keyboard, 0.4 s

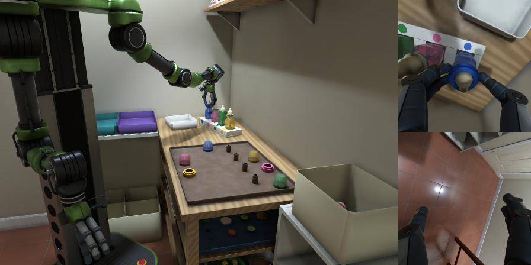R -268 520 554, 46 73 -50, 50 -68 -54, 126, tips 0 -75 146, 12 74 147, -12 74 147. L 69 411 1798, 0 100 2, -61 -1 79, 46, tips 0 32 145, 12 -31 147, -12 -32 147. Base. Camera 1350, 0 32 95, 100 0 0

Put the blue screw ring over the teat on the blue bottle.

L> d1 f2 k1 j1 x15
